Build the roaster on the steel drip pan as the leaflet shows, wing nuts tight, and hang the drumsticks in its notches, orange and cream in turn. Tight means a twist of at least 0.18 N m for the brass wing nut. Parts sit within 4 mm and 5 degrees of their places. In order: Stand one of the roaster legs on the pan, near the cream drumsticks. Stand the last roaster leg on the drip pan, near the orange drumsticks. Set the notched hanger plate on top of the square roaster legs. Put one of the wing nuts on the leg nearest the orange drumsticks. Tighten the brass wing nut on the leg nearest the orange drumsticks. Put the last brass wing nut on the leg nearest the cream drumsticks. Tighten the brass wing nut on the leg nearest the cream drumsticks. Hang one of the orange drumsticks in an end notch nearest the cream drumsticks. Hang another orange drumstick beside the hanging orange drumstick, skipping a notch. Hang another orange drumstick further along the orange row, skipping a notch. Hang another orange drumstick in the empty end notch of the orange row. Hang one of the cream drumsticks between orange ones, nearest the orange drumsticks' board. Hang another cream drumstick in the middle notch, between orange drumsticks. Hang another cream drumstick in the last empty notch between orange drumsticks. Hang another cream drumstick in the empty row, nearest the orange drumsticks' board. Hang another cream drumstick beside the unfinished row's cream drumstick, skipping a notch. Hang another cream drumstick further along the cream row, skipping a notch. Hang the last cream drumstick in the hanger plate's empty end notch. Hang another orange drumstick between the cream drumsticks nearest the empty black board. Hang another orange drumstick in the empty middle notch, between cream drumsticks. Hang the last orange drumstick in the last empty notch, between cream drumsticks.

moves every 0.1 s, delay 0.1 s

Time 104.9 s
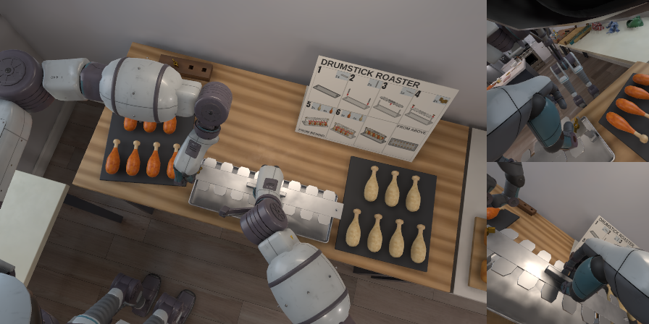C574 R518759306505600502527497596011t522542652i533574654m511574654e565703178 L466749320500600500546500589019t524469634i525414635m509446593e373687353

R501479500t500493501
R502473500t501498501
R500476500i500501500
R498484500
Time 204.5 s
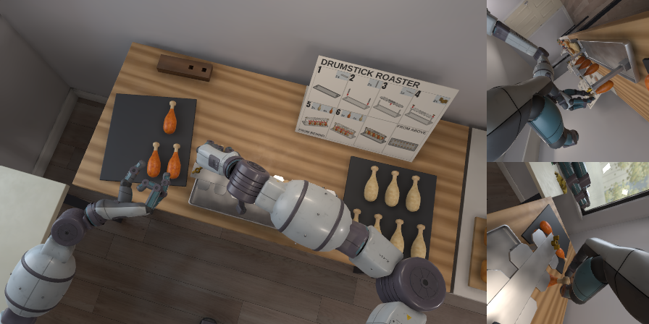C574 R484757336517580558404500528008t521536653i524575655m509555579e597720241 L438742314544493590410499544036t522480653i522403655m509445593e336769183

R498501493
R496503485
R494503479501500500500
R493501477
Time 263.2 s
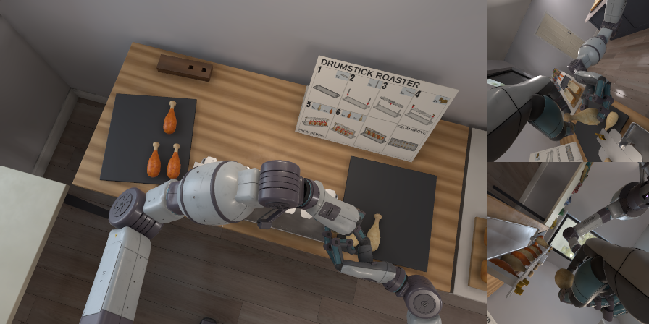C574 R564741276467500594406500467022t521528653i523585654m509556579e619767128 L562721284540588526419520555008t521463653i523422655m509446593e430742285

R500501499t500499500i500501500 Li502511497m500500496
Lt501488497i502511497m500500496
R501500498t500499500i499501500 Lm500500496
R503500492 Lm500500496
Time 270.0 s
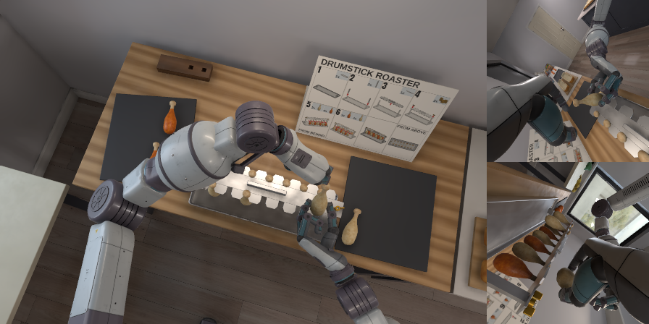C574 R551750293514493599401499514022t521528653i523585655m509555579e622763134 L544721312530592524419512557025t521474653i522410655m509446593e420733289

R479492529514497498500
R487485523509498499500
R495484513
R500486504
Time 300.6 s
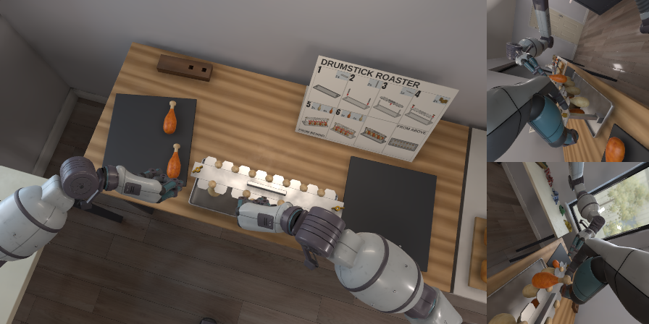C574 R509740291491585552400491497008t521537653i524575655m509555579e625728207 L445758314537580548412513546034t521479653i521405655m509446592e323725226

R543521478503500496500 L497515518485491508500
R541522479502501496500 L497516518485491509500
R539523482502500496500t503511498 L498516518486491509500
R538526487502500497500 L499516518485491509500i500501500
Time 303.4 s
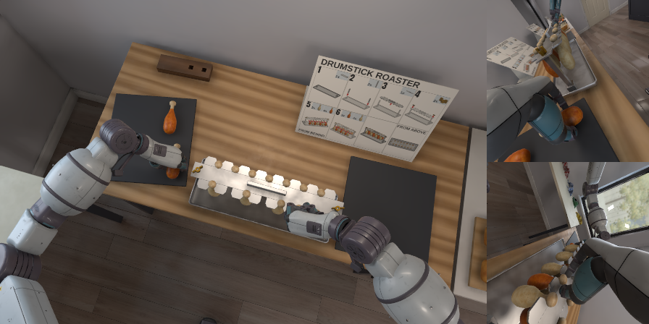C574 R541759293497582558400499496010t522535653i524576655m509555579e637729179 L441795333500600500400500506023t522471654i522411655m509446592e349745249

R500495500t500495500i499509500m500500502 Lt500499499i500503499
R499487500t500496500i499511500m500499506 Lt500496499i501508499m500500499
R498476499t499499500i499507500m500499505 Lt500491498i501512498m500501496
R497470497i500501500m499500508 Lt501489498i501512498
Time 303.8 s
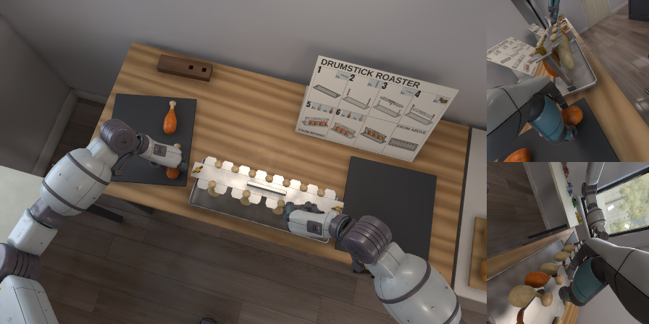C574 R541755293497582558400499496019t522531653i523585654m509554583e637728180 L441795333500600500400500506021t521470653i523412654m509446592e348745249

R485474500t499500500i500499500m499500507 L500494500t501488497m500500496
R468484505498500501500t500499500i500499500m500500503 L499485500m500500496
R454494509496499502500m500500503e482506542 L498478498504501499500m500500496
R448497512496499502500t500499500i500501500m500500503e478507546 L497476493510503498500i502511498m500500496
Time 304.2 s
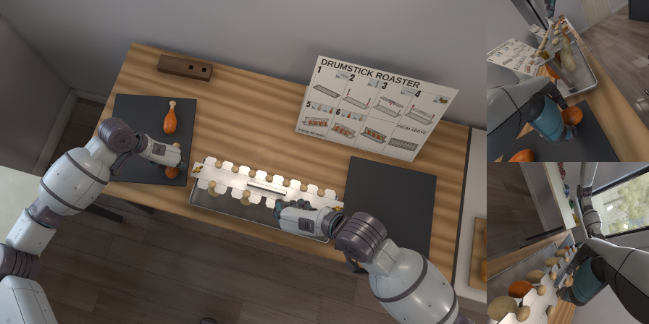C574 R531746293496583556400498496019t521531653i523585655m509554589e635726187 L441791333500600501400500506020t522470653i522413654m509446586e348744250

R446498512496499502500t500499500e474508548 L498481487514504496500e474485481
R446497511497500502500t500499500 L498489485517505495500m500500496
R447498512497500502500t500499500i499501500 L498495484518505495500
R448498513497499502500t500499500 L498498484517505495500
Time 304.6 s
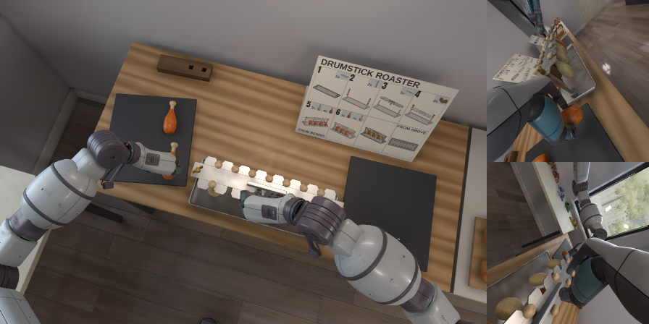C574 R508746299494586551400495496020t521530653i523586655m508554592e624729207 L440784328506597523401503513020t522470653i523413655m509446582e338738243

R448498513496499502500t500498500 L498499485517505495500t501489498m500499498
R448498511496499502500t500499500 L498501486518505494500
R448497511497500502500t500498500i500501500 L498501485518505494500
R448497512497500502500t500499500e462499534 L498500484518505495500
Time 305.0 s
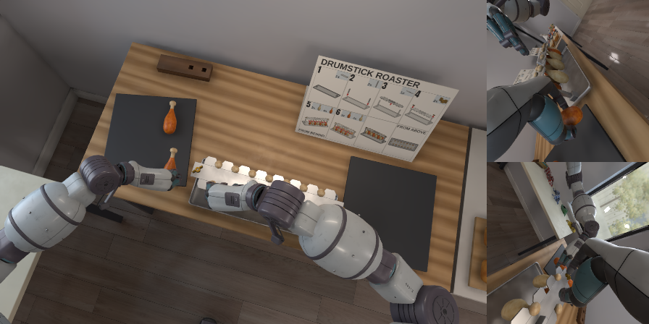C574 R485745304491589545400492495022t521529653i522587655m508554592e609732226 L440783323515587546402505521020t522470653i523413655m509445579e328732230

R448497512497499502500t500498500i500502500e461498533 L498499485518505495500
R448497512497499502500t501499500i500501500e459498531 L497501486517505495500
R448498512496500502500t500499500i499502500e457500529 L497503487517505495500
R448495512497500503500t500499500e457498526 L498500487518505494500e488477484
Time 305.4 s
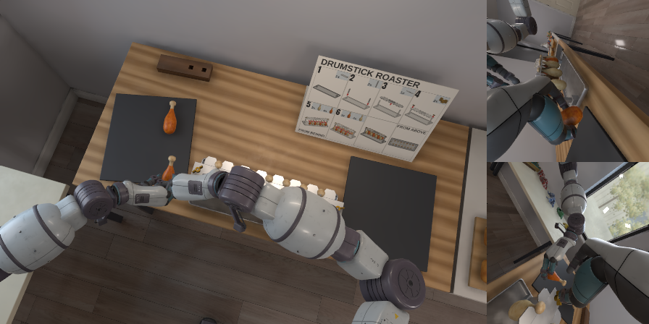C574 R462744309488591540401490495024t521527653i522589655m508554593e591731241 L440782317524571566405505530020t522470653i523413655m509445579e320723220

R458503511498499502500i500501500 L499501487516505495500e491485486
R474511511499499501500 L499501490514504496500
R485517511 L501502491512503497500
R491516509 L501501490513503497500
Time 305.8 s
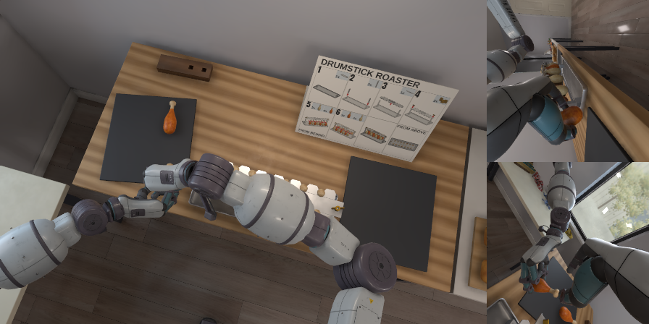C574 R446746314486592536401488494025t521527653i522590655m508554593e575731249 L439782313533553578407504537020t522470653i523413655m509445579e316717214

R494515507500500501500 L500500489515504496500e506555454
R497513505 L498498490515504496500e512560451
R498506502 L499490494514504496500e516554458
L501483498511503497500e514536473
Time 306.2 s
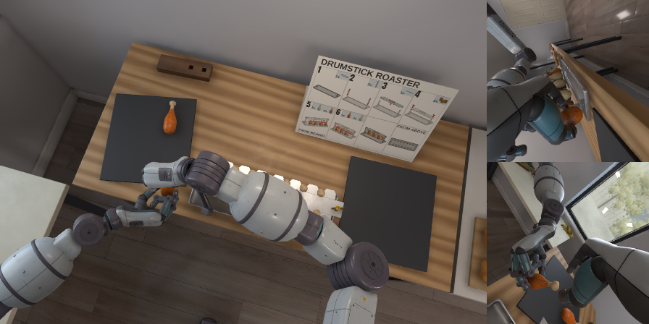C574 R444752317486592536401487494025t521526653i522590655m508554593e572735250 L439780309540533585409501542020t522470653i523413655m509445579e318737196

L502483502
L502486505
L501493504
hold
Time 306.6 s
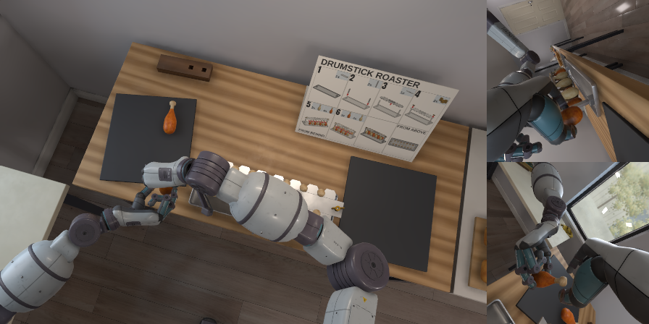C574 R444752317486592536401487494025t521526653i522590655m508554593e572735249 L440773310542527587410499544020t522470653i523413655m509445579e321745191

hold
L500499499501500500500
hold
hold
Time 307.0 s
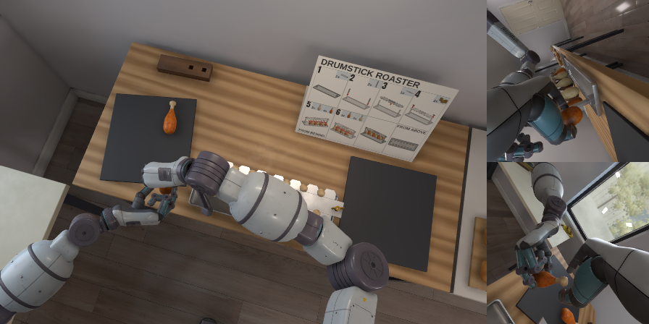C574 R444752317486592536401487494025t521526653i522590655m508554593e572735249 L440773310542526587410499544020t522470653i523413655m509445579e321745191

R501502498t500503500i500497500
R501503496t500505500i500495500
R501503497
Rt500504500i500495500
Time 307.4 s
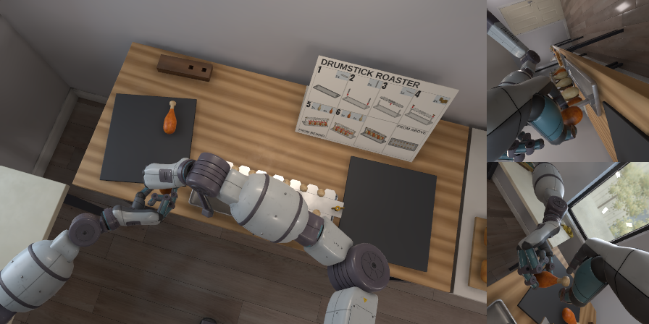C574 R444753316486592536401487494020t521530653i522586655m508554593e572735249 L440773310542526587410499544020t522470653i523413655m509445579e321745191

R500501500t500503500i501495500
Rt500503500i501495500
Rt500504500i501495500
Rt500504500i500495500
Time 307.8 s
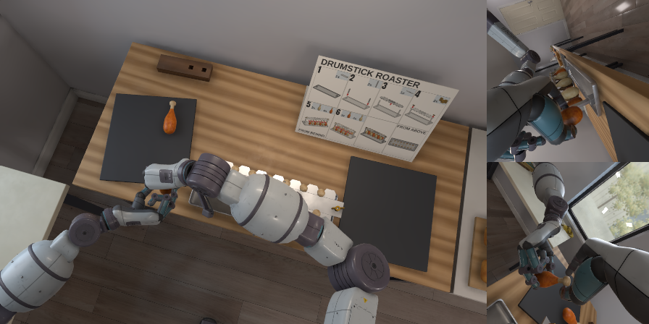C574 R444753316486592536401487494014t522534653i523581655m508554593e572736249 L440773310542526587410499544020t522470653i523413655m509445579e321745191

Rt500504500i500495500
Rt500499500i500495500
Rt500503499i500497499
Rt500508498i501494498m500500497
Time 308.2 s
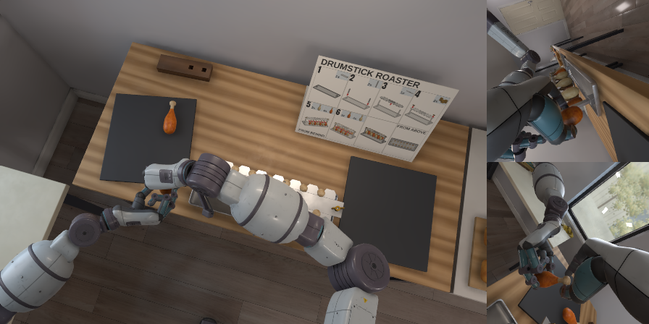C574 R444753316486592536401487494011t521535653i523577655m508554593e572736249 L440773310542526587410499544020t522470653i523413655m509445579e321745191

Rt501513497i502491497m500499496 Lt501492499i500509499m500499500
Ri502490497 L500500499t500497500i500503500m500499500
Rt501512497i502489497m500500496 Lt500501500i501500500m500501500
Rm500500496 L500500499i501499500m500501500
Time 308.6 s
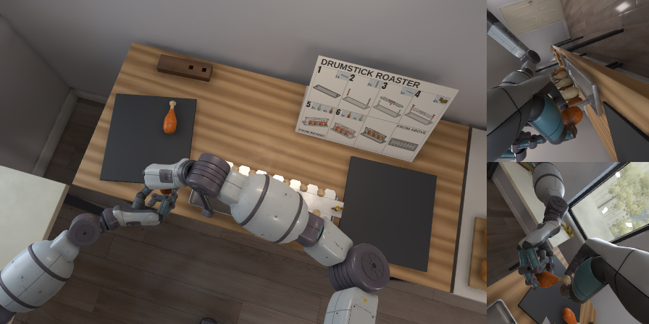C574 R444753316485592536401487494008t522537653i524576655m508553589e572736249 L440773310542526587410499544022t522470653i522412655m509444579e321745191

Rm500500496 L499500498t500501500
Rm500500496 L496498492i500499500
L492496485t500503500i499497500
Rm500500496 L486492479498499501500t500507500i499493499m500500504e490484478
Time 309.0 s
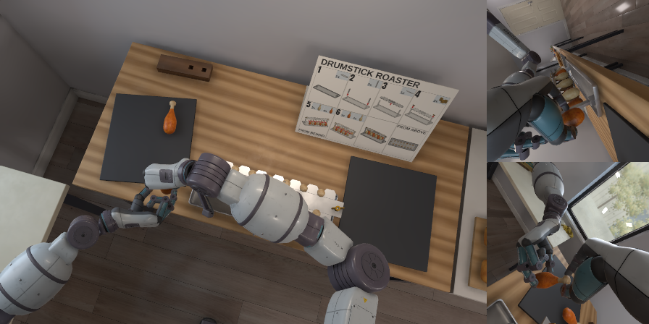C574 R444754316485592536401487494008t521537653i524577655m509554583e572736249 L439773308542526587410499544023t522472653i523410655m509445579e320745189

R500498499 L483489478496498501500t500508500m500500507e486474479
R500491500501500500500m500501497 L489492486t499506500i499496500m500501509
R501483500502500499500 L496498496499499500500m500500508
R503470498502500499500 Lm500500506
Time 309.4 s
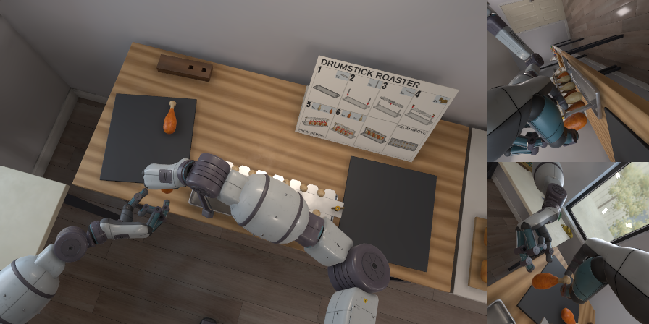C574 R444751316486592537401487494008t521538653i524577655m509554580e572735249 L433770300540530586409500543034t522479653i522403655m509446587e316738180

R508462495503500498500 Lt500501500
R524467488503500498500 Lm500500502
R539477481504500498500 L501500502499500500500
R546490479503500498500e542494479 L503501518494498502500e496485528
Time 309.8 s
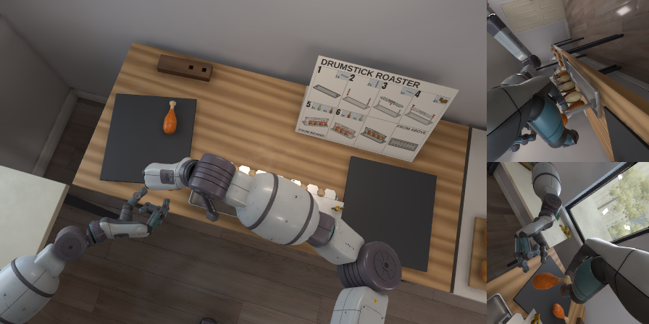C574 R451737312488590541401490494008t521538653i524577655m509555579e577728250 L433770301540530586409500542035t521480653i521403655m509446592e316737180

R545497480503500498500e541497477 L504501536489495503500t500499500i500501500e494470553
R537501485e533500479 L502502540489494503500e495464556
R525504490500500499500e523502484 L500503530491496503500
R517501491501500499500 L500500521494497502500e498463537
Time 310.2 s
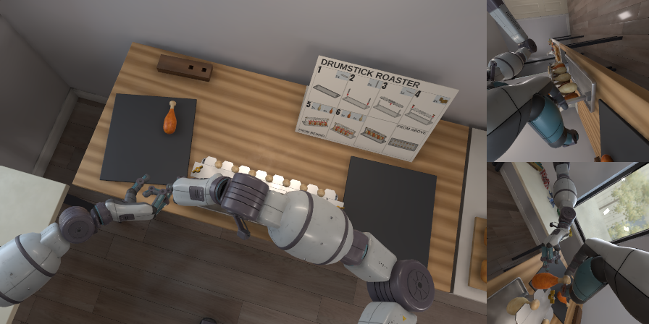C574 R469736305490588545401492493008t521538653i524577655m509555579e594727240 L434771314533543584407502536034t521480653i521404655m509446592e315728198

R514501490t502511498m500501499 L499499518495497502500
R515501490500500499500 L500499518495497502500
R517501492500500499500 L500500520494498501500i500501500e505497519
R518500492501500499500 L501501521494498501500e508514514
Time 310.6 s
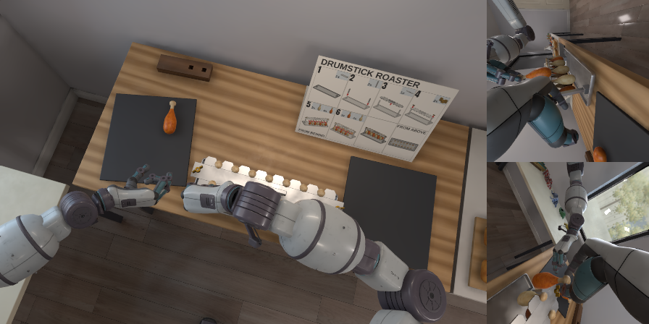C574 R475736300491588547400493493008t522538653i524577655m509556578e600727235 L434771322529551581405502532034t521480653i521404655m509446592e315715212

R518500491 L502502522494497502500e511524514
R518498490501500499500 L503501523494497502500e514529515
R519499489501500499500 L504501523493497502500e516533515
R520499489501500499500 L504501524493496502500e519534515
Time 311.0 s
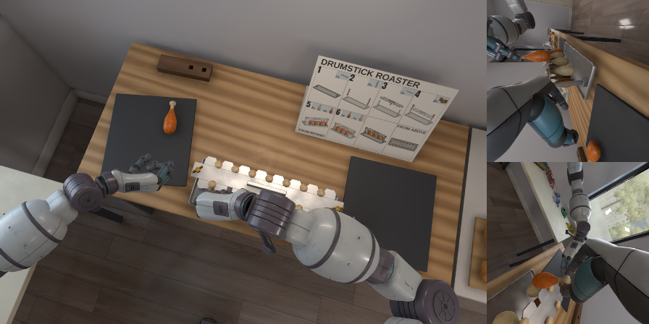C574 R483736297492587549400495493008t522538653i524577655m509556578e607727230 L435772332525559577404503529034t521480653i521405655m509446592e319724218

R528503485502500499500 L504503533491495503500t500499500e529544522
R539507480503500499500 L503503546488494504500t500499500i500501500e544554534
R543517478503500499500 L504504554485492505500e557556544
R540525480503500498500 L505502557484491505500e565547550
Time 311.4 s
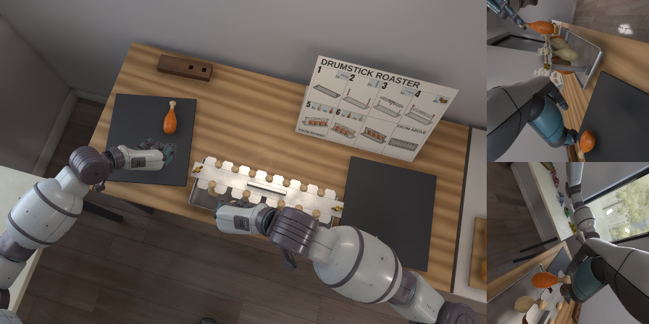C574 R497738289493585552400497493008t522538653i524577655m509556578e617727218 L436774348517571568402503521033t521479653i521405655m509446592e332743228

R533535486503500498500 L504506555484492505500t500499500e562527552
R525540494502500498500 L504511551485492505500e552506550
R517533503501500499500 L502515536490494504500
R509521511 L500518516
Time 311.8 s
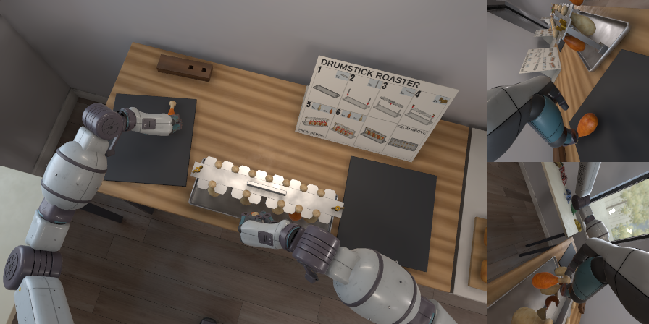C574 R510753285496583555400499493008t522538653i524577655m509556578e628732199 L437778370506586551401500510032t521478653i521406655m509446592e358756250

R503509510t503510497 L498515502
L497506499501499501500
hold
R500500500501500500500
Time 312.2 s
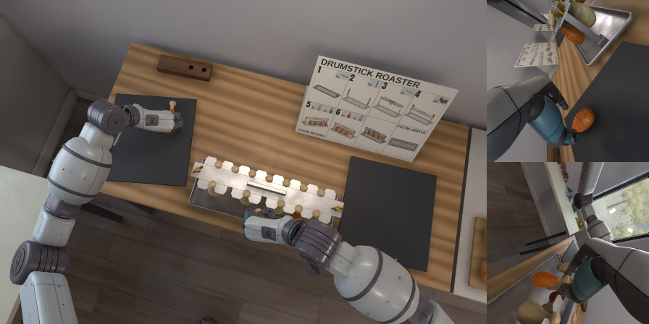C574 R512756288496583556400499493008t523538653i524577655m509556578e628734198 L437783372503587550400499509032t521478653i521406655m509446592e362756253

hold
hold
hold
hold
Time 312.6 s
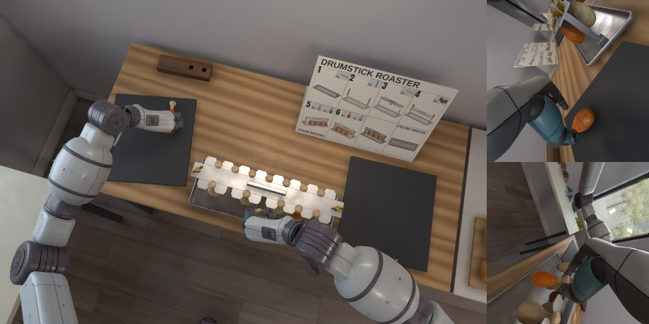C574 R512757288496583556400499493008t523538653i524577655m509556578e628734197 L437783372503587550400499509032t521478653i522406655m509446592e362756253

L499500500
Rt500510497
hold
hold
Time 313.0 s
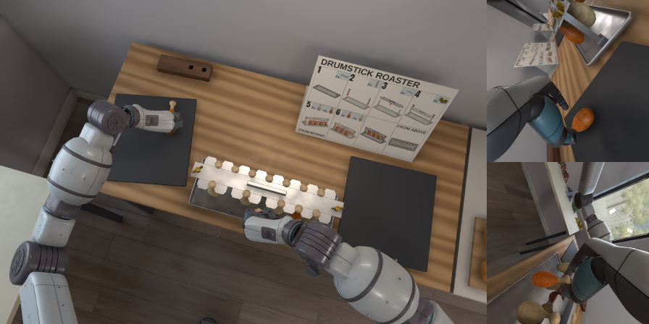C574 R512757288496583556400499493008t523538653i524577655m509556578e628734197 L437783372503587550400499509032t522478653i521406655m509446592e362756253

R503503506 L498506500500499499500
R507506513 L497513500500498499500
R508506519 L497520500499498499500
R508503521 L498522500
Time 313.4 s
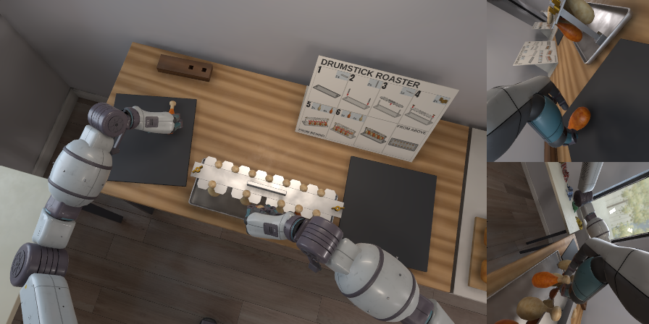C574 R514758292496583556400499493008t523538653i524577655m509556578e628734198 L436787372503587550400500507032t521478653i521406655m509446592e361758252

R506501519 L499520500
R505501514t500508498i501491497 L500515499t500499500i500503500
R502502508t500503499i500497499 L500508499t500495500i501506500
R500502503t500499500i500501500 L500503500
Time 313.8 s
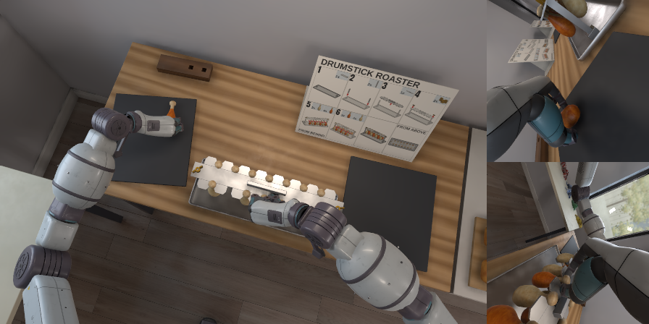C574 R516759299495583556400499493009t523537653i524577655m509556578e626734200 L435795372503587549400500506030t522478653i522407655m509446592e362760250

Lt500496500i500502500
Ri500501500 Lt500496500i500499500
Rt500499500i500502500 Lt500496500
R500500501t500497500i500504500 Lt500496500
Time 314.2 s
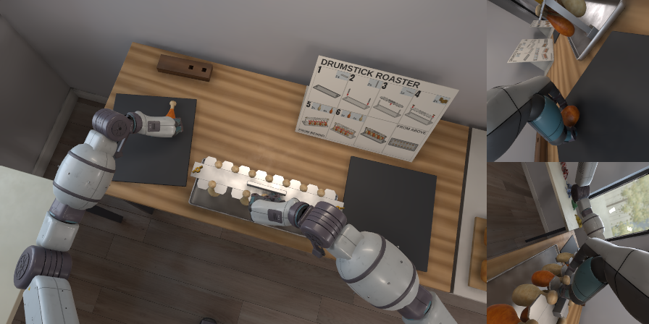C574 R516759300495583556400499493011t523535653i524577655m509556578e626734201 L435795372503587549400500506024t522472653i522410655m509446592e362761250

R500494501t499495500i499508500m500498503 Lt500496500
R500485501t499496500i499508500m500498508 Lt500499500i500503500
R498476498i499504500m500499511 Lt500495499i501508499m500500498
R495471495t499498500 L500499500t500491498i501512498m500501496
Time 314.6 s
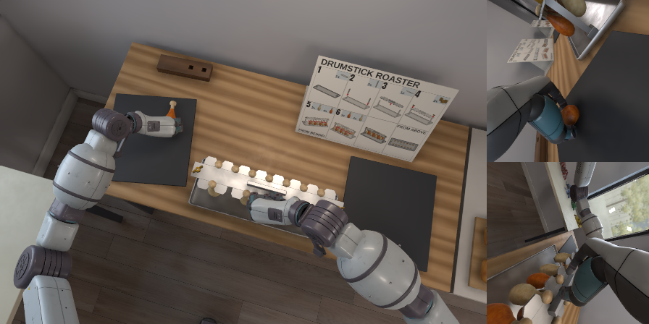C574 R516755300496583556400499493018t522531653i523585655m509554584e626733202 L435795372503587549400500506021t522470653i522410655m509446592e362761250

R484471496498500500500t499500500m500500503e495486518 L500492500t500489497i501512497
R472474501497500501500m500500503e487488528 L500483499501500500500t500487497i501512497m500500496
R462475507497501502500e479491537 L500473491505501499500i502512498m500500496
R456477509496501502500t500499500i500501500m500500503 L501470481510502497500m500500496
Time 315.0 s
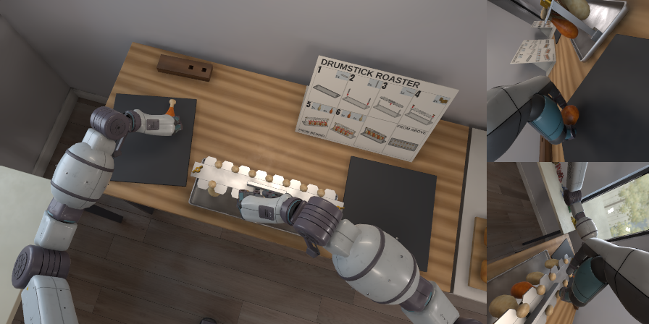C574 R507743299495584554400498493019t521531653i523586655m509554590e623728209 L435790371503586551400500506019t521469653i522412654m509446587e362759250

R454477508496500502500m500501502 L500473472514504496500m500500496
R454476508496500502500t500498500i499501500 L500479467517505495500
R455478508496501502500 L500485465518505495500t501488498m500500496
R455478510496501502500t500498500i499501500 L500486465518505495500
